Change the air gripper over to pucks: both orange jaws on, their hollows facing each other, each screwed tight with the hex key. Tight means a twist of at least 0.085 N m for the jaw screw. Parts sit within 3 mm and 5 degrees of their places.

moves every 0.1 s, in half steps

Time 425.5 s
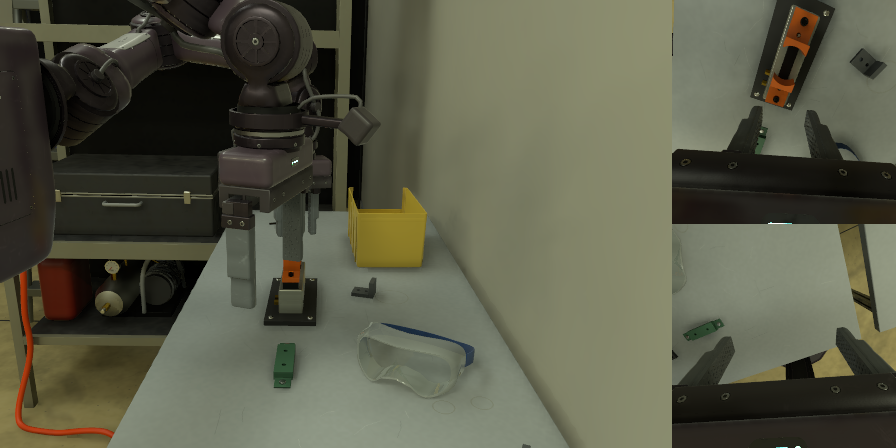C517 R487556378499600501473501404110e426464331 L485580484500600501596500528045e420501518

B495521510
B493528513
B491534515
B490539517
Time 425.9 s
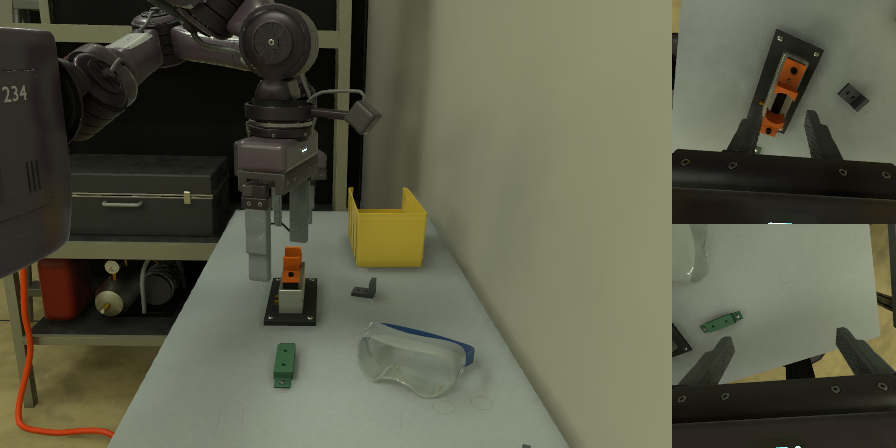C517 R488556392499600501476501403110e429464345 L482580498500600500595500531045e416500532

B489543520
B488547522
B487550524
B486553525
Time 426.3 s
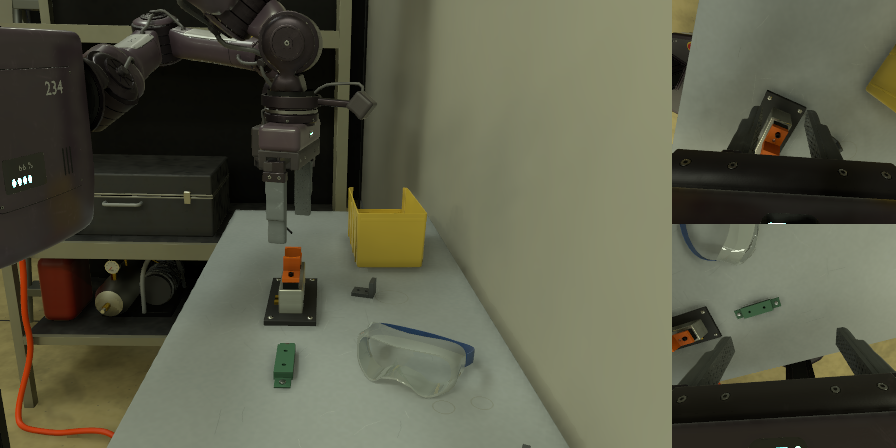C517 R488556424499600501484500401110e433464370 L475580529500600500593500538045e407500555

B485555525
B485556526
B485555526
B486555525
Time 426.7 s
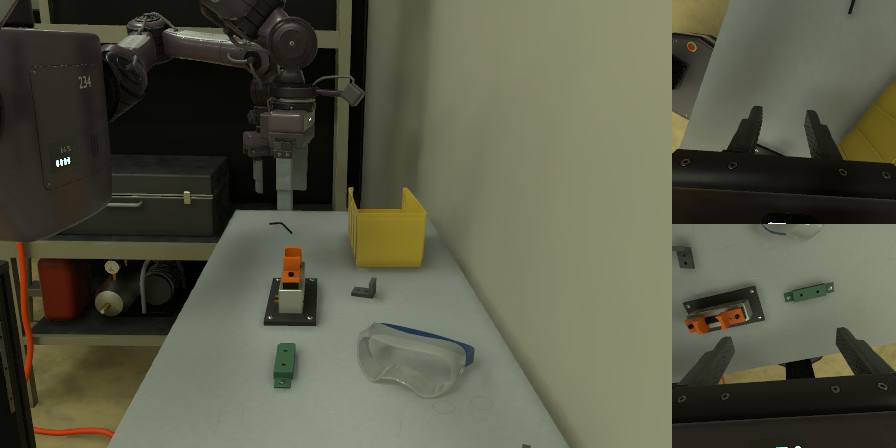C517 R485556458499600500492500400110e435464400 L464580562500600500589500545045e394500583

B486553524
B487550524
B488546522
B489542520
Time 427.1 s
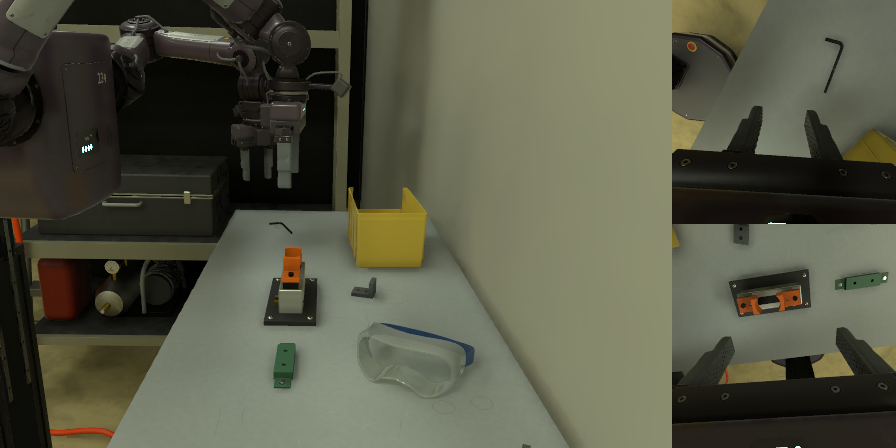C517 R481556489499600500499500400110e435464427 L452580591500600500586500552045e381501607

B490538517
B492533515
B493526512
B495520509
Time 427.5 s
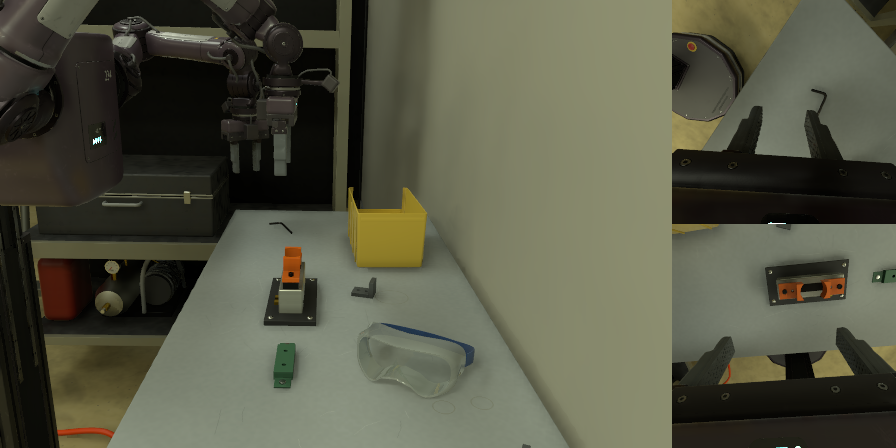C517 R477556510499600500504500400110e433464445 L443580610500600500583500556045e372501622

B497514506
B499507503
hold
hold
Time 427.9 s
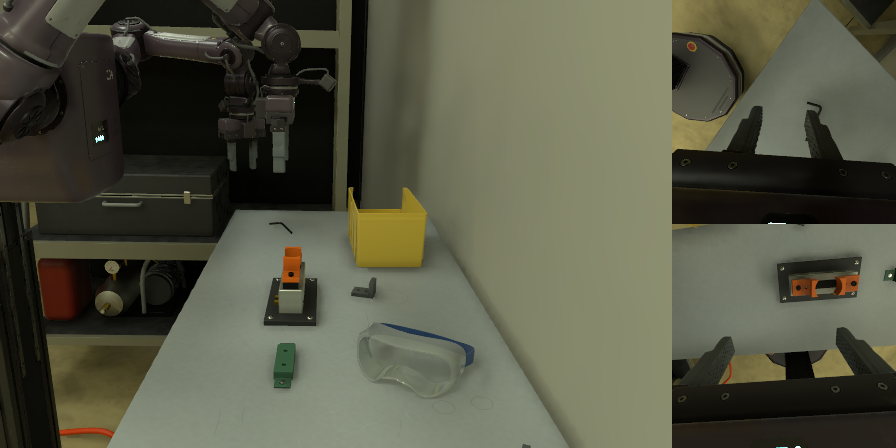C517 R476556515499600500505500400110e433464450 L440580615500600500582500557045e369501626

hold
hold
hold
hold
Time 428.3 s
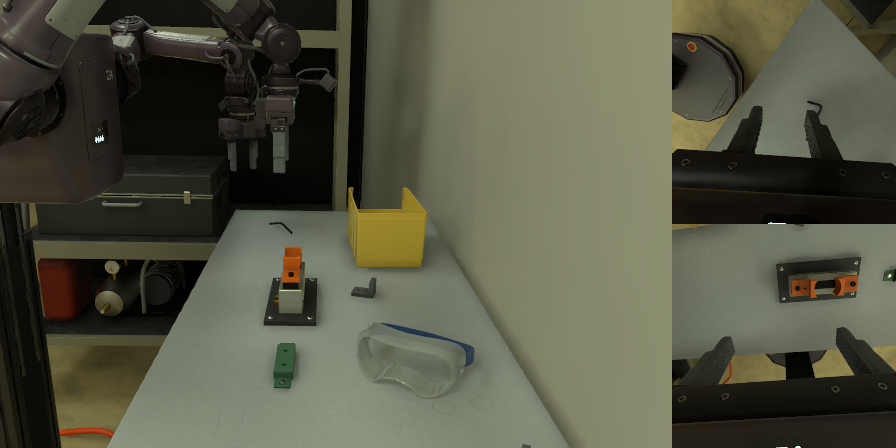C517 R476556514499600500505500400110e433464450 L441580614500600500582500557045e369501626

hold
hold
L509506491500502500485e518506505
L523514488500504500500e535510508
